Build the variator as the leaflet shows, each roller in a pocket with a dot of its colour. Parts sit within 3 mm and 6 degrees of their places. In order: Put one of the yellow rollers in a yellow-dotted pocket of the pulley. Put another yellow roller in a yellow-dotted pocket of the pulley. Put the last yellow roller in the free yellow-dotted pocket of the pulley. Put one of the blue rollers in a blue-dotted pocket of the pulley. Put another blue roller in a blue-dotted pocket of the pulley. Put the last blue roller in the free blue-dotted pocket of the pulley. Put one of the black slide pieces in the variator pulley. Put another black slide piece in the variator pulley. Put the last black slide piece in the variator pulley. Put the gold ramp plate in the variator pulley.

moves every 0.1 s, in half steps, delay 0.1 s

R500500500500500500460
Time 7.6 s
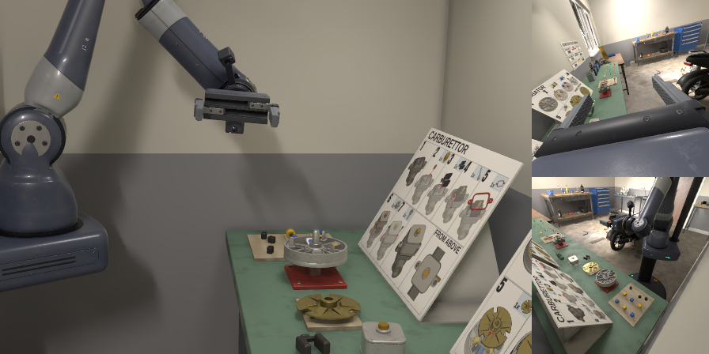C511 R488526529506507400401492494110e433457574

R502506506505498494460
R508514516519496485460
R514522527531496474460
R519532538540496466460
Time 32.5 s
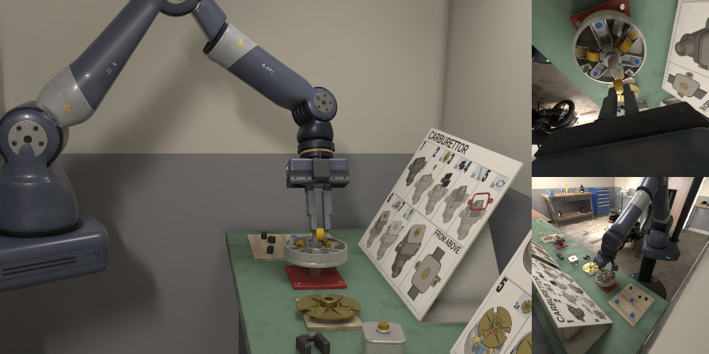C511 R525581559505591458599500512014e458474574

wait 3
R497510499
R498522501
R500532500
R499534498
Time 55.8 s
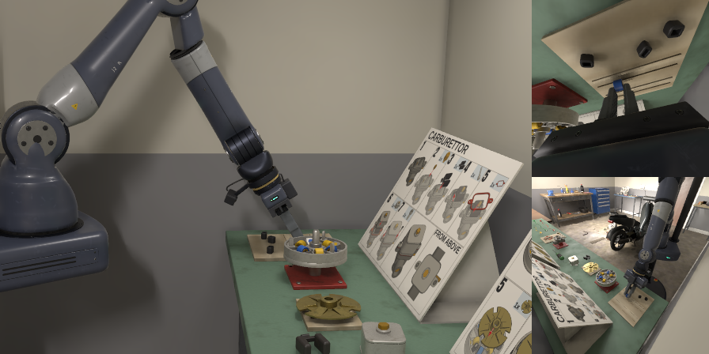C511 R518597608551586505490500599014e452472589

R497454499499484503500
R497454499499480503500
R497456499499478503500
R497456499499476503500
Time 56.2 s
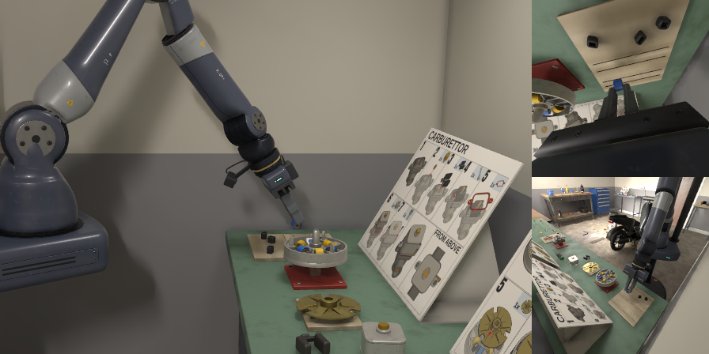C511 R518587608549587512476500597014e446466584

R498460497498476504500
R500466493496472505500
R501472487495470503500
R502478484495468503500
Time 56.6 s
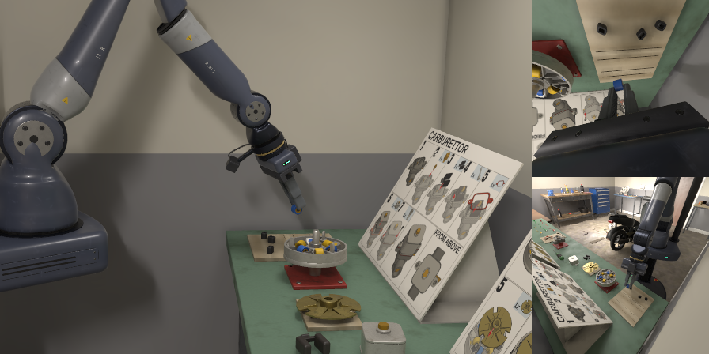C511 R518580606543588519458502591014e442463579

R502482482496468505500
R504488481496468505500
R504492478495468503500
R503496476495470503500
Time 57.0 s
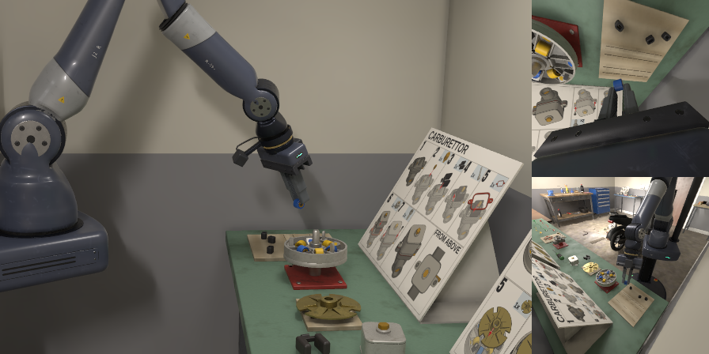C511 R519577602535590525437503578014e443462575

R502496474498470504500
R502498474498468504500
R504500473497468502500
R505500475497470502500
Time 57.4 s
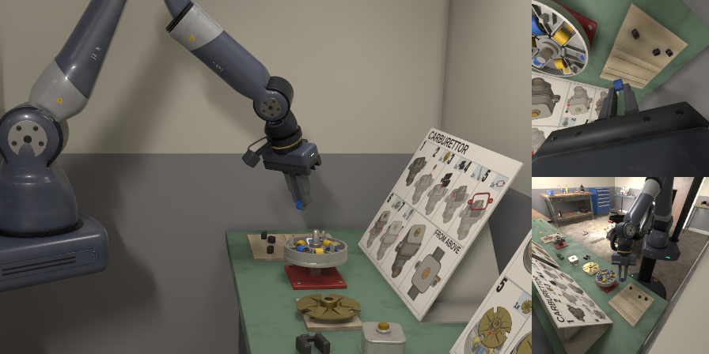C511 R520577597526592530421502561014e445463571

R502500474499470503500
R502500474499470503500
R504498473500470500500
R504498473501468502500
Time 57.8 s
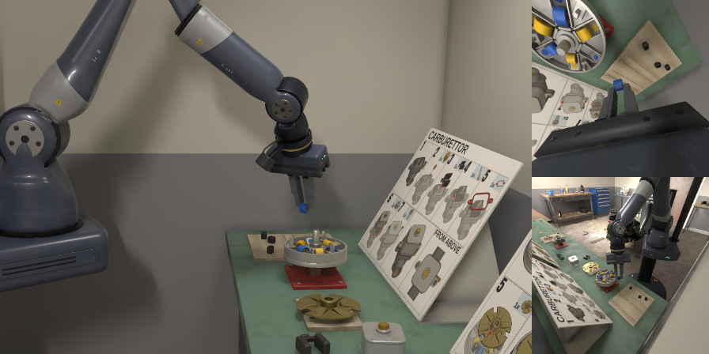C511 R521577592517592535409501542014e449465567

R502500474501468502500
R503500476503470501500
R504500473503470501500
R504502473503470501500
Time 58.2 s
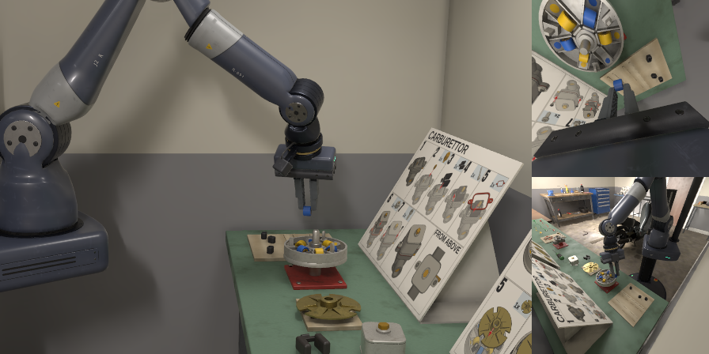C511 R522577586508592539402500519014e453468564

R504506473502470499500
R503510472502470499500
R503512472500472500500
R503514476500476500500
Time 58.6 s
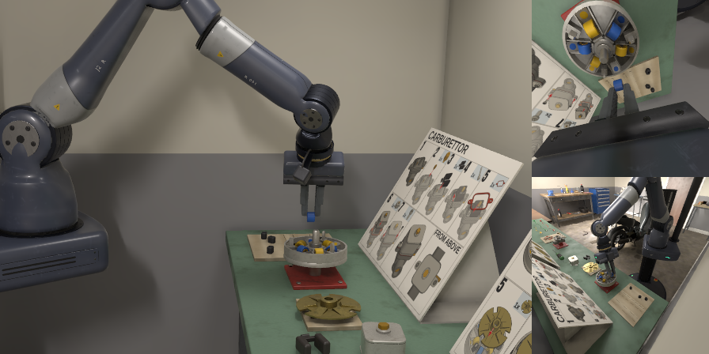C511 R523579580499591541400500497014e457473560

R500512483500484500500
R500506490500492500500
hold
hold
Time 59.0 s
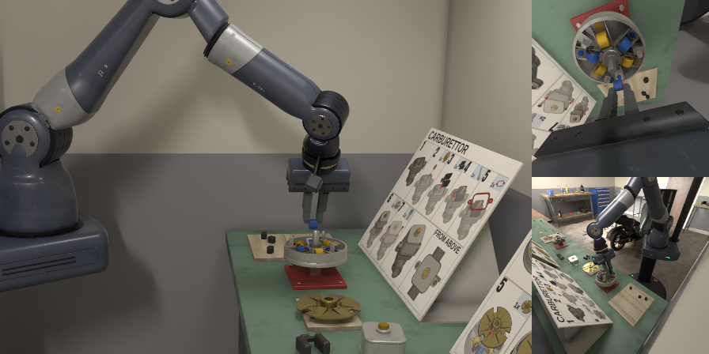C511 R523581578495591541401500489014e460475559

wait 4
R497510499
R497524499
R500532500
R500534500
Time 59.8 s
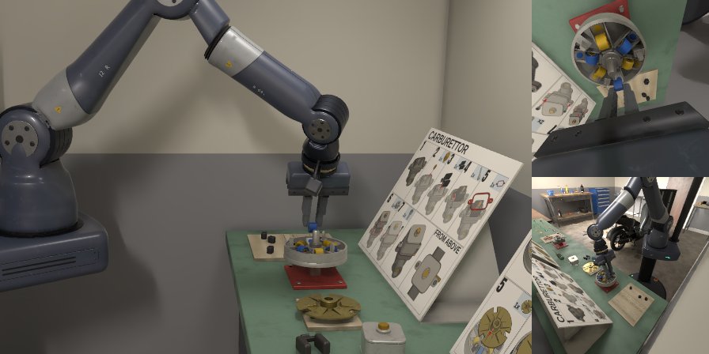C511 R523584578495591541401500489014e462477559

R498526501
R497518499
R497510499
R497506499500500500515
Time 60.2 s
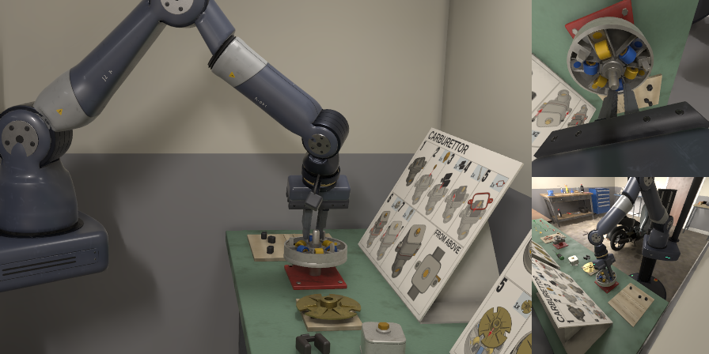C511 R523590578495591541401500489014e464479559

R497502499500500500503
hold
hold
hold
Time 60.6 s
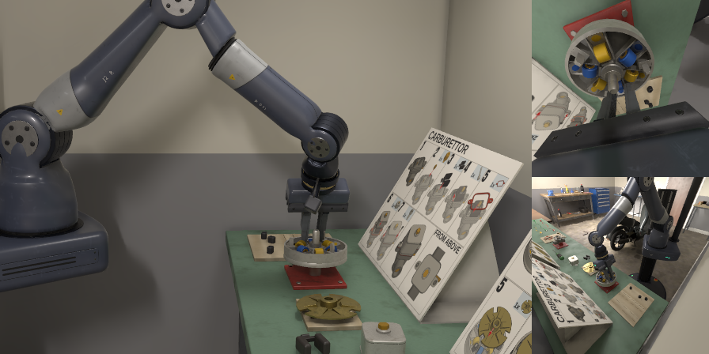C511 R523590578495591541401500489017e464479559

hold
R500482500
R498464501499502498506
R490448510497514499500
R480442523498528501500
R461460546498534501500
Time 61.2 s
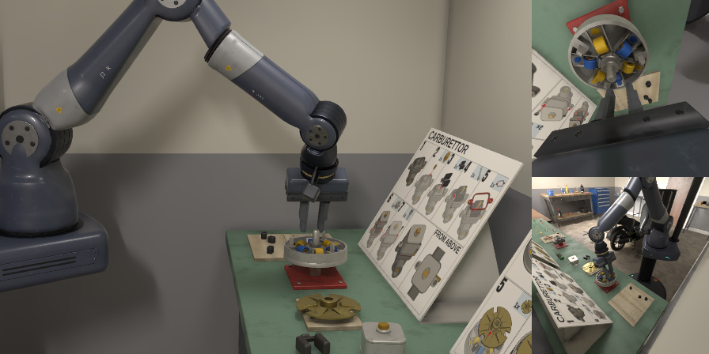C511 R522582579499592540400500496023e457472561

R446488563497534499500
R440510572499532498500
R444524567500530500500
R454544553501524502500
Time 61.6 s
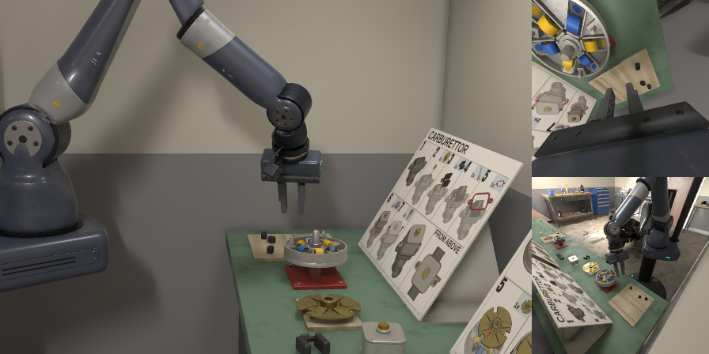C511 R511581593509592538402500521023e448465568

R467556537500516500500
R477556523500510500500
R486546515500506500500
R493534507
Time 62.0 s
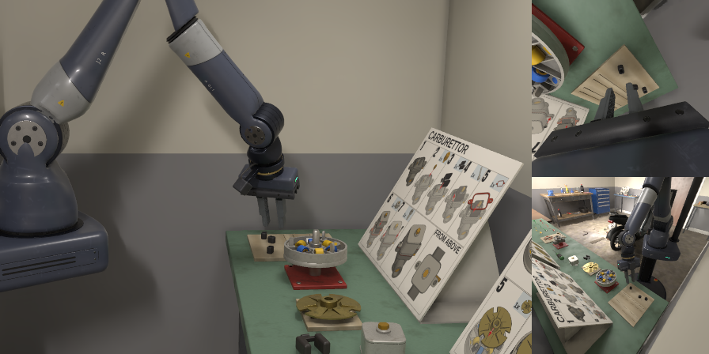C511 R504592600513592537405500533023e451468572

R495522503
R496510501
R498504501
hold
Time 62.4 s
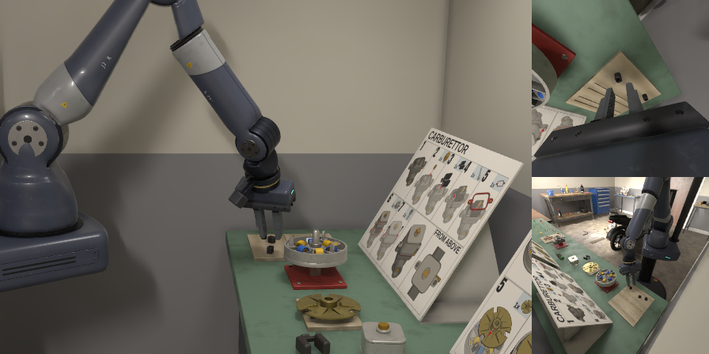C511 R503596601513592537406500533023e453470573

R499498498500502500500
R499498498
hold
hold
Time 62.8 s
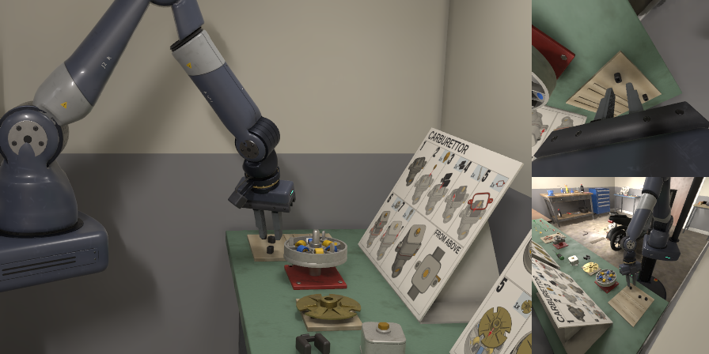C511 R504597601513592536406500534023e453470573

R500512500500498500500
R497524499
R497528499
R499524498
R500516500
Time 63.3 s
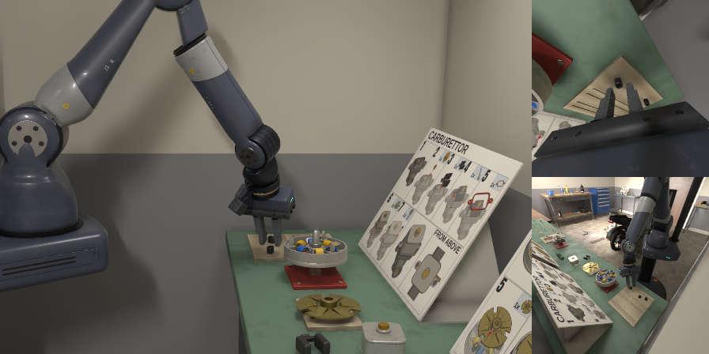C511 R503601601513592537406500533023e457473574

R500508500
hold
R499500498
R499500498502498499484
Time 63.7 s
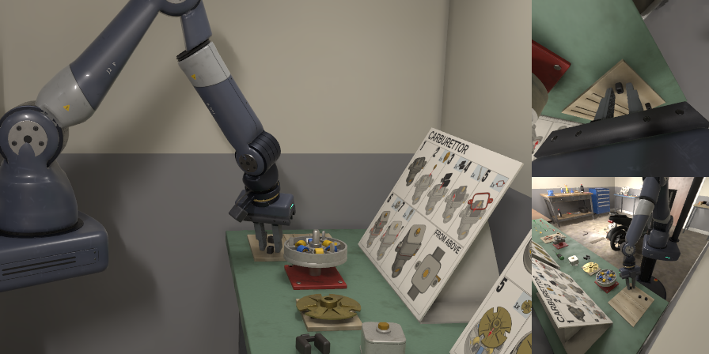C511 R504603601513592536406500533023e458474574

hold
R497498499500500500500
hold
hold
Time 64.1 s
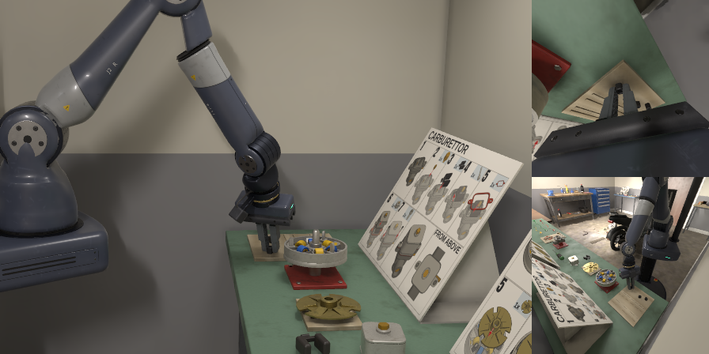C511 R503603601513592537405500533011e458474574

R500500500
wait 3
R499480498500502500500
R499456498500506500500
R501426497500520500500
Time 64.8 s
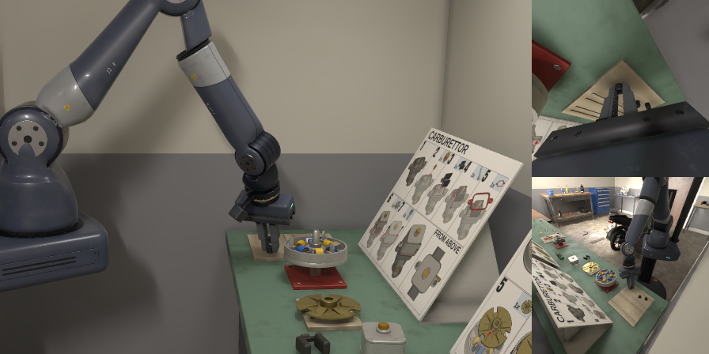C511 R504600601513592537406500534011e455471573

R503412491498534501500
R508418473498548501500
R515442451497556502500
R520470433498562504500
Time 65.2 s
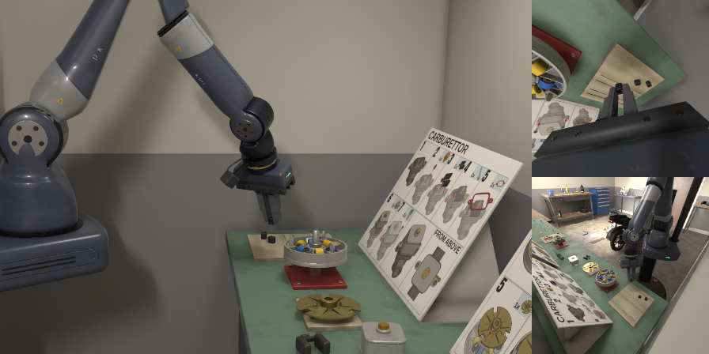C511 R505584597522592531419500559011e441461571

R523488424497564502500
R524498418497564499500
R523500419501562497500
R522502425502558496500
